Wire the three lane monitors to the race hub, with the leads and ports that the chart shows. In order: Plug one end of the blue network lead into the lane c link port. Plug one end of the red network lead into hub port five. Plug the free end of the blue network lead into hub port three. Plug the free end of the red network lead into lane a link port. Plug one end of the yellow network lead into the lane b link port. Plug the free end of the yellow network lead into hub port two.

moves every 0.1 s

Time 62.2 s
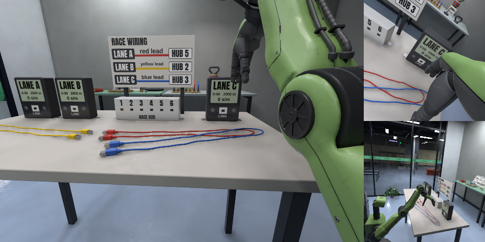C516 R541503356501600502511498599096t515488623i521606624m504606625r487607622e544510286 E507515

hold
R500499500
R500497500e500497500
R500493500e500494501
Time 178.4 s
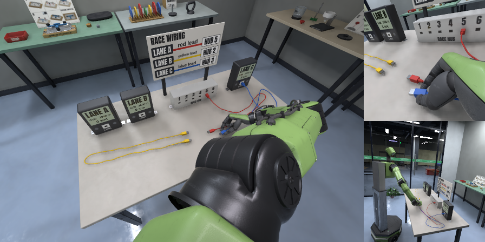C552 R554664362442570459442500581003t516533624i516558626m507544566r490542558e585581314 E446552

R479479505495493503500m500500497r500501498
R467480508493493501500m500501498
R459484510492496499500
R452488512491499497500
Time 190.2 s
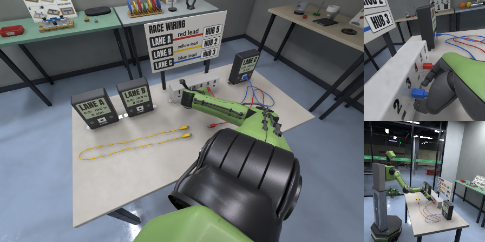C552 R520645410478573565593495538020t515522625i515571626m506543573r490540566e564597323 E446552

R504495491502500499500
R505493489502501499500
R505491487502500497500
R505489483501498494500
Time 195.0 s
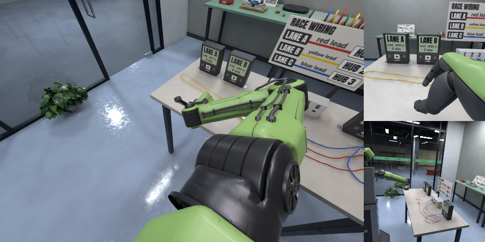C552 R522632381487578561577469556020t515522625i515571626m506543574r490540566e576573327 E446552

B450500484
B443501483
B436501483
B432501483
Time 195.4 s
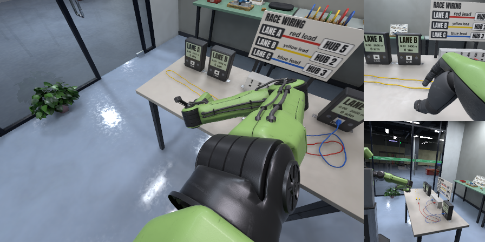C552 R522632381487578561577469556020t515522625i515571626m506543574r490540566e576573327 E446552

B429502483
B428502482
B428502484
B431502486
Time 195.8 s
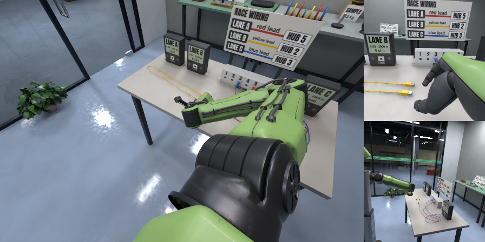C552 R522632381486578561577469556020t515522625i515571626m506543574r490540566e575573328 E446552

B435502487
B440502489
B446501491
B454501493
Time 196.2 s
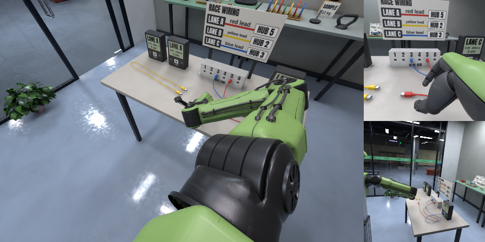C552 R522632381486578562577469556020t515522625i515571626m506543574r490540566e575573328 E446552

B463501495
B473501496
B483501499
hold
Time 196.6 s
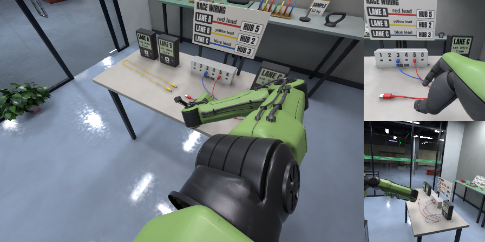C552 R521632382486578562577469556020t515522625i515571626m506543574r490540566e575573328 E446552

hold
hold
hold
hold
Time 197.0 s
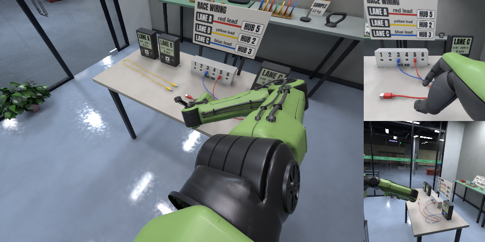C552 R522632381486578561577469556020t515522625i515571626m506543574r490540566e576573327 E446552

hold
hold
B500500500
R500497500
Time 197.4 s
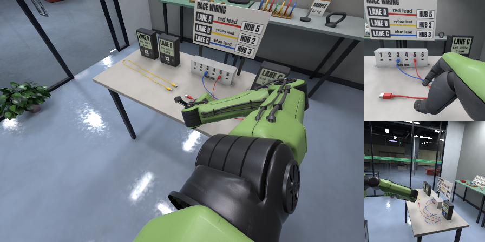C552 R522632381486578561577469556020t515522625i515571626m506543574r490540566e575573327 E446552

R500490500e500490500
R500481500e500482500
R500477499e500477500
R500477499e500477500
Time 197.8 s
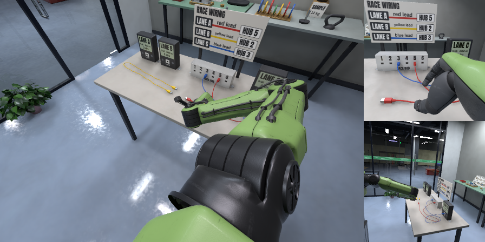C552 R522632381486578561577469556020t515522625i515571626m506543574r490540566e575574327 E446552

R501484500e500483500
R500492500
hold
hold
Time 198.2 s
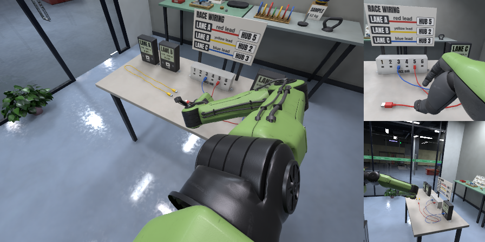C552 R522632381486578561577469556020t515522625i515571626m506543574r490540566e575574327 E446552

R500500500
hold
R501502502
R502509511500497501500
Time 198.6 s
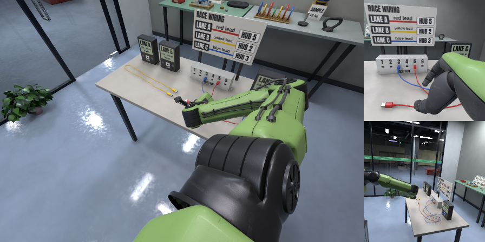C552 R522633382486578561576469557020t515522625i515571626m506543574r490540566e575573328 E446552

R504517521499495502500
R505521526498493502500
R505522527497492503500
R505521525497491504500
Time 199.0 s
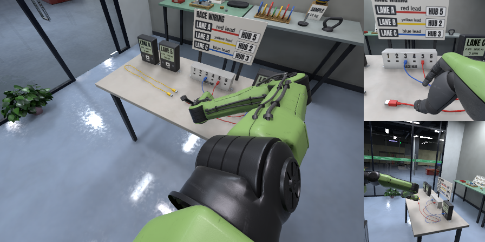C552 R523641393477579557571474565020t515522625i515571626m506543574r490540566e575570329 E446552

R504519523496492505500
R504518522496492506500
R505517521495492507500
R506515519495493507500
